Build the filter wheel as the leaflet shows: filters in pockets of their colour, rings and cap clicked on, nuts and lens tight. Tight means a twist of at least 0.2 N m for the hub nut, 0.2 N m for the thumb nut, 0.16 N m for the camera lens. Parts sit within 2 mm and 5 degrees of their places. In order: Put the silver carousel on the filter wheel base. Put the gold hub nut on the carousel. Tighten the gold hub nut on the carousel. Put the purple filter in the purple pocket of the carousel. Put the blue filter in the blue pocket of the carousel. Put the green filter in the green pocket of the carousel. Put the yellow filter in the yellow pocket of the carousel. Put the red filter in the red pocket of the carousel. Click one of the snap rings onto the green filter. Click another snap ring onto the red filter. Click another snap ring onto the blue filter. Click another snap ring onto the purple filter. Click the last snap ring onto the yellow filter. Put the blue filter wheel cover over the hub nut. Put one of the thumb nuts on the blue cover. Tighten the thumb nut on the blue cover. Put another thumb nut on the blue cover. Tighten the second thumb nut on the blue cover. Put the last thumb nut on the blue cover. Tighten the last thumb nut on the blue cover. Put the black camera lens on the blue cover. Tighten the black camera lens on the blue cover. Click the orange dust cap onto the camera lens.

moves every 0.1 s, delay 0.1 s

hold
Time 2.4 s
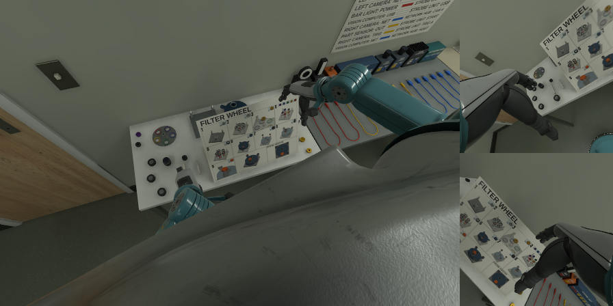C563 R552636359500600500454500589096t515488623i523605624m506606625e609579282 L473650295500600500546500411096t515512623i524395624m506394625e442610213 E472562

hold
Li501500500
Li502500500m501500500
Lm502500500
hold
hold
Li501500500
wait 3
Ri501500500
Ri502500500m501500500
Rm502500500
Rm502500500
hold
Ri501500500
hold
hold
R506498495
R514496487
R524493478
R533490470
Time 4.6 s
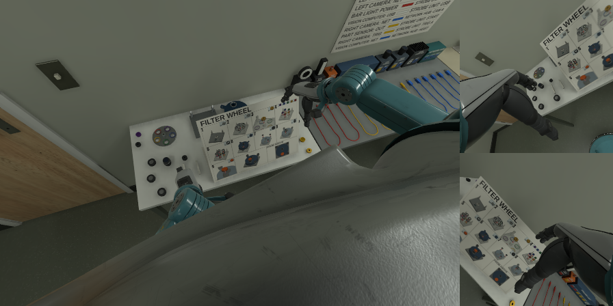C563 R555635356500600500454500589096t515488623i524605624m506606625e611577279 L473650295500600500546500411096t515512623i524395624m506394625e442610212 E472562

R539488465
R541487463e512483447
R538488465e501495445
R533490470e494502451
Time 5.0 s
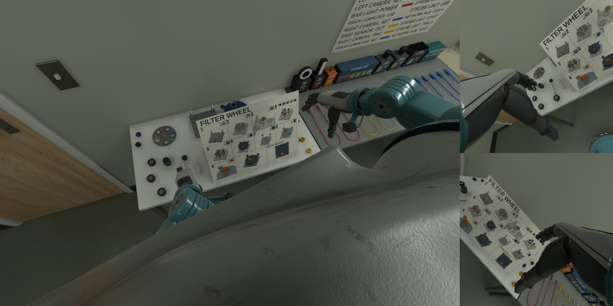C563 R570630342500600500454500589096t515488623i524605624m506606625e619568260 L473650295500600500546500411096t515512623i524395624m506394625e442610213 E472562

R525494478e492504464
R516496486e493504478
R508498493e496502489
hold
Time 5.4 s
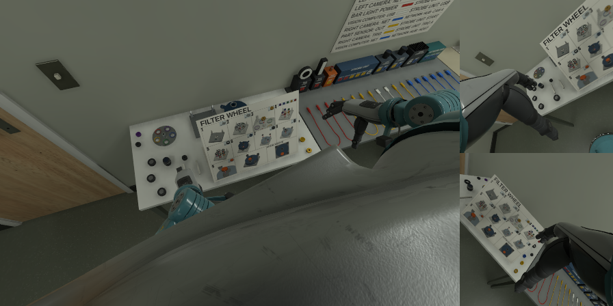C563 R581627332500600500454500589096t515488623i524605624m506606625e616569244 L473650295500600500546500411096t515512623i524395624m506394625e442610213 E472562

hold
hold
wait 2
R500503500 L500503500
R500507500e499508499 L500507500e500507500
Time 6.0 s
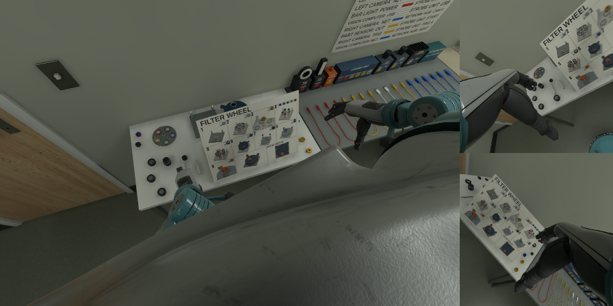C563 R582627332500600500454500589096t515488623i524605624m506606625e616569243 L473650295500600500546500411096t515512623i524395624m506394625e442610213 E472562

R500512500e499514499 L500511500e500513500
R500515500e499518499 L500515500e500517500
R500519500e499519500 L500519500e500519500
R500523500e499522500 L500523500e500521500
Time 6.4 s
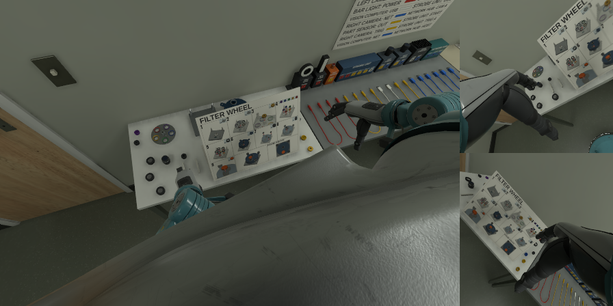C563 R582627331500600500454500589096t515488623i524605624m506606625e615569243 L473650295500600500546500411096t515512623i524395624m506394625e442609212 E472562

R500527500e498524500 L500527500e500522499
R500525500e498523500 L500526500e500521500
R500522500e499521500 L500522500e500521500
R500520500e500520500 L500520500e500521500
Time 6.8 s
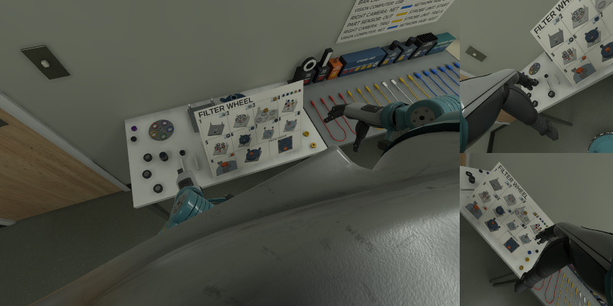C563 R582629331500600500454500589096t515488623i524605624m506606625e615570243 L473652295500600500546500411096t515512623i524395624m506394625e443609212 E472562

R500520500e500521500 L500520500e500521500
R500521500e499521500 L500521500e499521501
R500520500e499521500 L500521500e497521502
R500521500e499521500 L500521500e495521503
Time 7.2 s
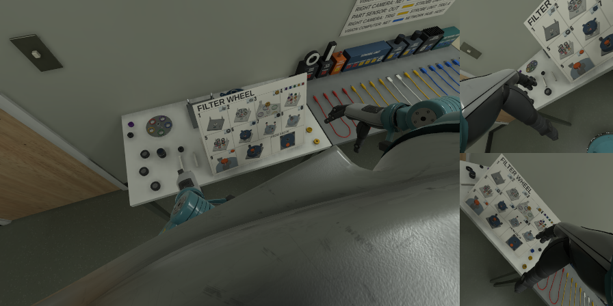C563 R583629330500600500454500589096t515488623i524605624m506606625e615569242 L473652294500600500546500411096t515512623i524395624m506394625e443609212 E472562

R500520500e499520500 L500520500e495521504
R500522500e499520500 L500521500e494521504
R500521500e499520500 L500521500e494521504
R500522500e499521500 L500522500e496521503
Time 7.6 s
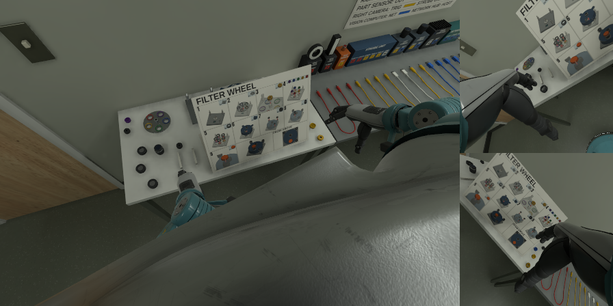C563 R583629330500600500454500589096t515488623i524605624m506606625e615569241 L474652293500600500546500411096t515512623i524395624m506394625e441609212 E472562

R500520500e499520500 L500520500e498521502
R500521500e499520500 L500521500e497521502
R500522500e499520500 L500521500e495521504
R500522500e499520500 L500522500e494521505
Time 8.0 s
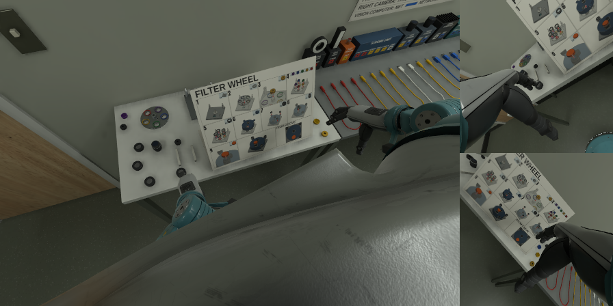C563 R584629329500600500454500589096t515488623i524605624m506606625e615569240 L474652292500600500546500411096t515512623i524395624m506394625e440609212 E472562

R500521500e499520500 L500521500e494521505
R500520500e499520500 L499521500e495521504
R500521500e498520500 L500521500e497521503
R500521500e498519500 L500522500e499521502
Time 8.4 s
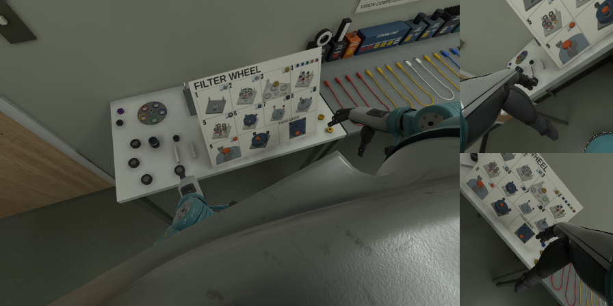C563 R584628327500600500454500589096t515488623i524605624m506606625e615568238 L475652291500600500546500411096t515512623i524395624m506394625e438608213 E472562

R500521500e499519500 L500522500499500499500e499521501
R500521500e498519500 L500523499e500522501
R500521500e498519500 L501524499499500499500e500522501
R500519500e498518500 L501523499499500500500e500522501
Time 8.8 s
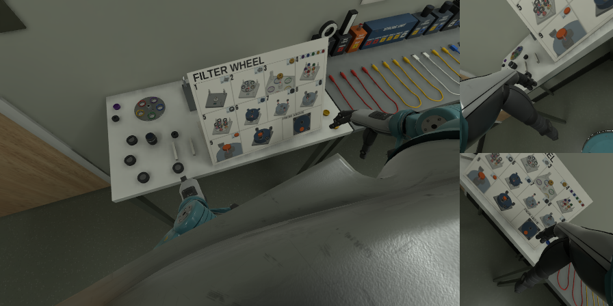C563 R585629325500600500454500589096t515488623i524605624m506606625e615567236 L476652288501600499546499411096t515512623i524395624m506394625e439609211 E472562

R500516500e499517499 L501518499499500500500e500522502
R500512500e499513499 L500513499e500517502
R500506500e499507499 L500508500499500499500e500509501
hold
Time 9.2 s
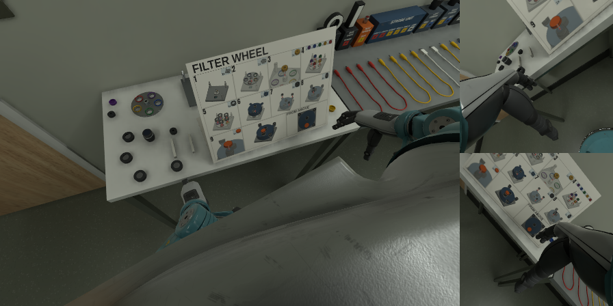C563 R586627323500600500454500589096t515488623i524605624m506606625e616566234 L477652286501600498546497411096t515512623i524395624m506394625e440609210 E472562

L500501500500500500500
hold
R500501500
hold
R500501499t500503501i500493501m500496500 L499500500t500497501i500507501m500504500
R501501496t500509501i500487501m500491500e496504495 L496498499t500491501i500513501m500509500
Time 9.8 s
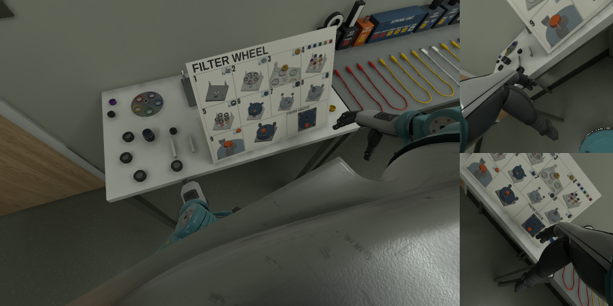C563 R586627323500600500454500589096t515488623i524605624m506606625e616567234 L477652286502600498546497411096t515512623i524395624m506394625e440610210 E472562

R503502493t500511501i500486501m500488500e493506490 L491494498t500489501i500514501m500512500
R504502490t500512500i500488500m500488500e489509486 L485490498t500488500i500512500m500512500
R504502487t500511500i500489500m500488500e486510483 L479487497t500489500i500511500m500512500
R504503486t500512500i500489500m500488500e484511481 L474484496t500488500i500511500m500512500
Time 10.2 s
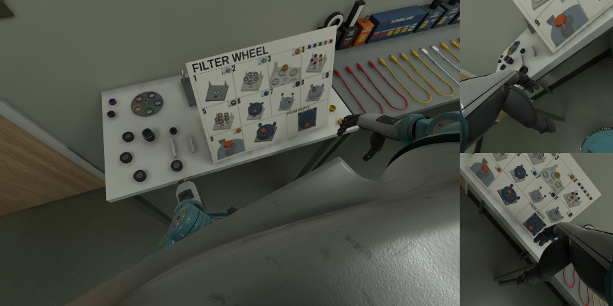C563 R587627321500600500454500589079t515499624i524590626m506595625e613569231 L474649286502600498546497411078t515501624i524410626m506406625e437610209 E472562

R505503486t500514500i500489500m500488500e483512483 L472481499t500486500i500511500m500512500
R505503485t500512500i500495500m500489500e482511483 L476479508t500488500i500505500m500511500
R504502485t500504500i500496500m500495500e481511485 L480479516501500501500t500496500i500504500m500505500
R504502486t500503500m500496500e481511486 L482478520t500497500m500504500
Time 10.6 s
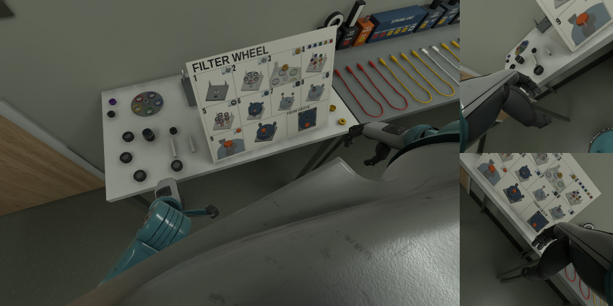C563 R589628314500600500454500589050t515514624i524578626m506580625e606573223 L463641286502600498546497411050t515486624i524422626m506420625e429608208 E472562

R505503487t500503500i500496500e482510488 L483479519501500501500t500497500i500504500
R504503488t500499500i500499500m500499500e485507490 L485481517t500501500i500501500m500501500
R503502490t500502500i500498500m500498500e489504492 L488485513501500501500t500499500i500499500
R502501493t500501500i500501500m501500500 L492490509i500499500
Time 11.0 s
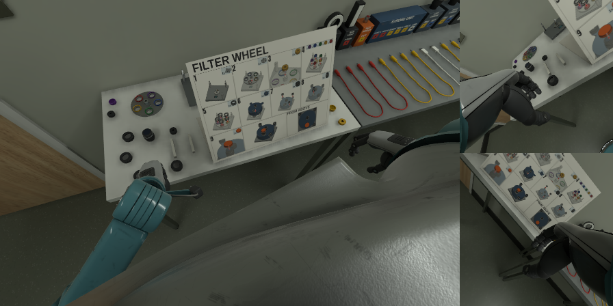C563 R591629309500600500454500589044t515517624i524575626m506577625e598577218 L456632294501600499546499411044t515483624i524425626m506423625e426607215 E472562

R501501496t500501500 L495494505
hold
hold
hold
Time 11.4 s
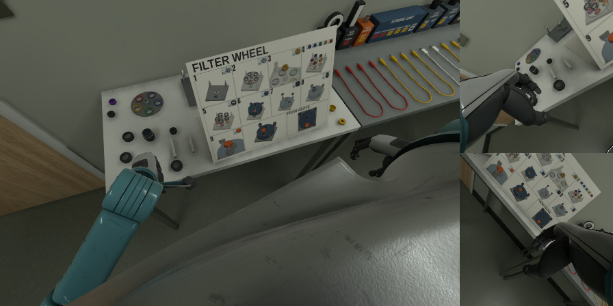C563 R592629307500600500454500589044t515517624i524576626m507577625e596578216 L453629297500600500546500411045t515483624i524424626m506423625e425606218 E472562

B501501500
B508505501
R500500500 B520512502
R498500501500500500500 B532520504
B541526505
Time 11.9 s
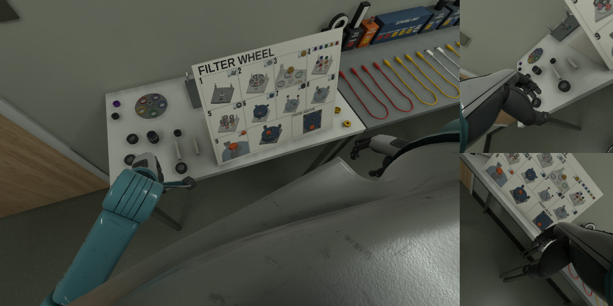C563 R591630307500600500454500589044t515517624i524576626m507577625e597578215 L453629297500600500546500411045t515483624i524424626m506423625e426606217 E472562

B546530506
B548531506
B547530505
B542527505
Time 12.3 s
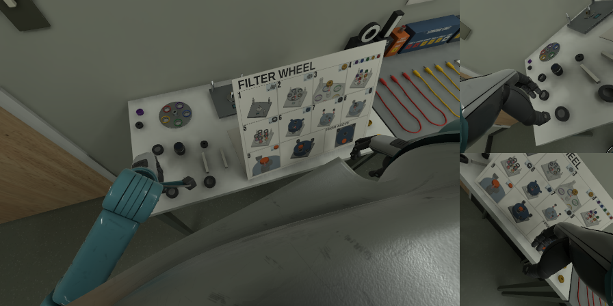C563 R592629306500600500454500589044t515517624i524576626m507577625e599577214 L453629297500600500546500411045t515483624i524424626m506423625e428606216 E472562

R501500500 B534521504
B523515503
B511507501
hold
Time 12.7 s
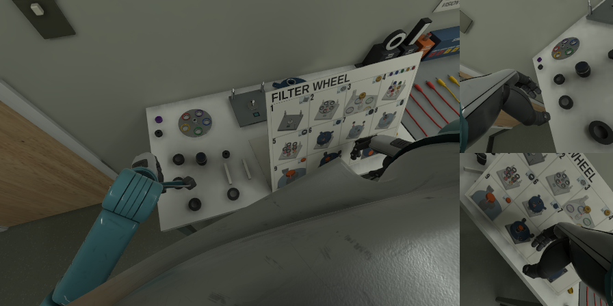C563 R592629306500600500454500589044t515517624i524576626m507577625e597577215 L453629296500600500546500411045t515483624i524424626m506423625e427606217 E472562

hold
hold
hold
hold
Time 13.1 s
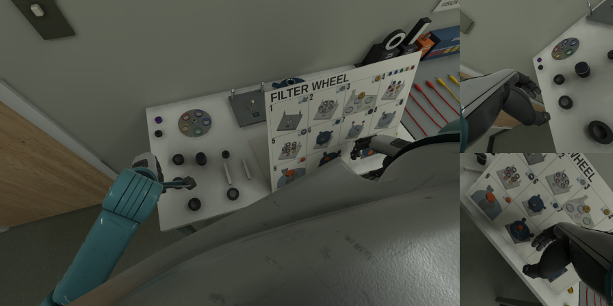C563 R592629307500600500454500589044t515517624i524576626m507577625e596577216 L453629297500600500546500411045t515483624i524424626m506423625e425606218 E472562

hold
L498500499
L488500497
L475500493
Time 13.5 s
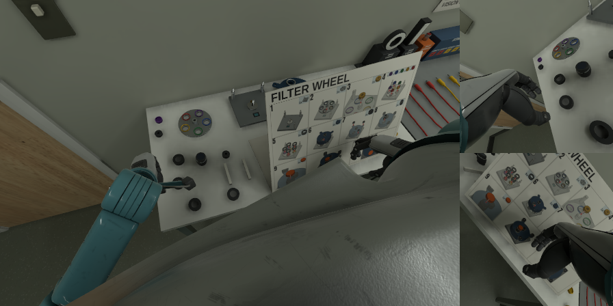C563 R592629307500600500454500589044t515517624i524576626m507577625e596577216 L452629296500600500546500411045t515483624i524424626m506423625e425606218 E472562

L460500488
L449500485
L444500484e461483469
L442500484e460479468
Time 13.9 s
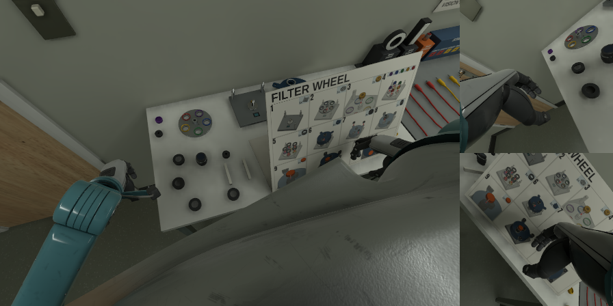C563 R592629307500600500454500589044t515517624i524576626m507577625e596577216 L434629291500600500546500411045t515483624i524424626m506423625e415604209 E472562

L441500483e463475467
L441500483
L441500483
L441500484
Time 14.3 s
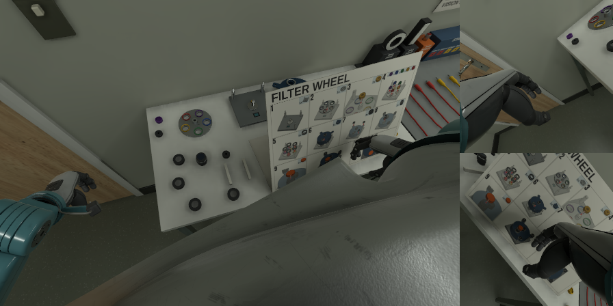C563 R592629307500600500454500589044t515517624i524576626m507577625e596577216 L409629285500600500546500411045t515483624i524424626m506423625e399593195 E472562

L441500484
L442500483500499500500
L441499483
L443499484
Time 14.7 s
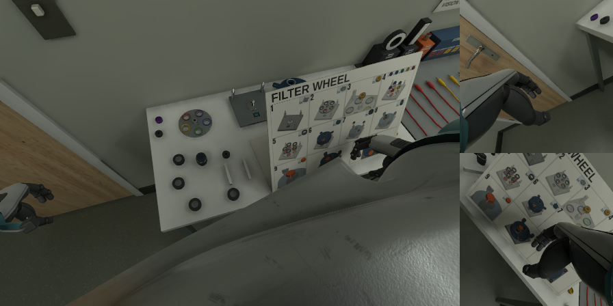C563 R592629307500600500454500589044t515517624i524576626m507577625e596577216 L384629278500600500546500411045t515483624i524424626m506423625e388579184 E472562

L449500486
L458500488
L471500491
L483500495
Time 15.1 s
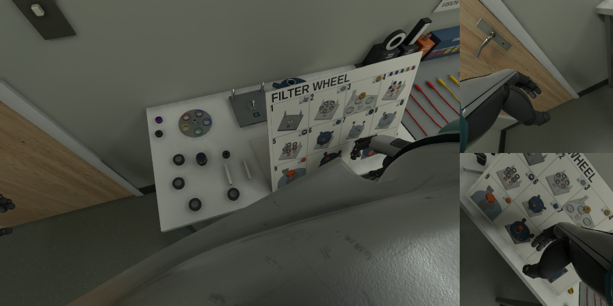C563 R592629307500600500454500589044t515517624i524576626m507577625e596577216 L363629272500600500546500411045t515483624i524424626m506423625e382568180 E472562

L492500498
hold
hold
hold
hold
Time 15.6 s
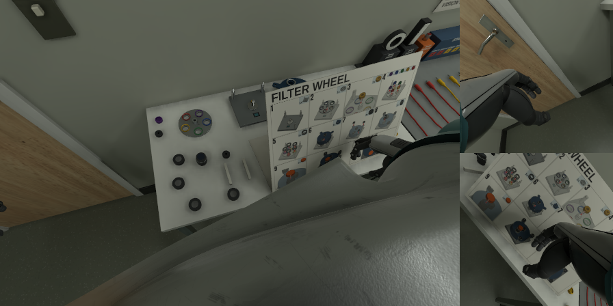C563 R592629307500600500454500589044t515517624i524576626m507577625e596577216 L360629271500600500547500411045t515483624i524424626m506423625e382566179 E472562

hold
L501501500
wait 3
B500498499
B500491495
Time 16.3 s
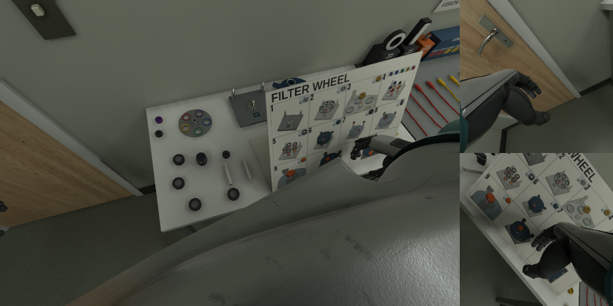C563 R592629307500600500454500589044t515517624i524576626m507577625e596577216 L360629271500600500547500411045t515483624i524424626m506423625e382566179 E472562

B500482490
B500472485
B499463480
B499456475
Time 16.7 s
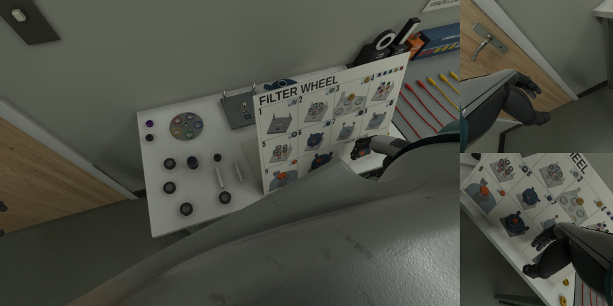C563 R592629307500600500454500589044t515517624i524576626m507577625e597577216 L361629271500600500546500411045t515483624i524424626m506423625e382566179 E472562

B499450472
L501499500 B500444469
B499439466
B499436464
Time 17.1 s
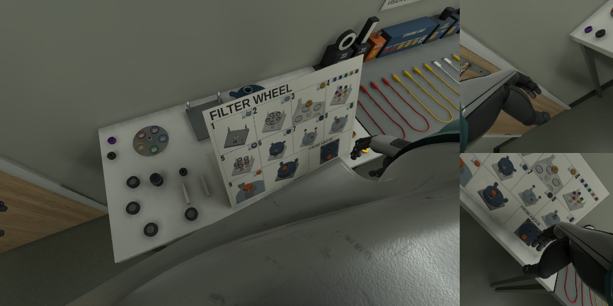C563 R592629307500600500454500589044t515517624i524576626m507577625e597577216 L361629271500600500546500411045t515483624i524424626m506423625e382566179 E472562

B499434463
B498434463
B498434463
B499436465
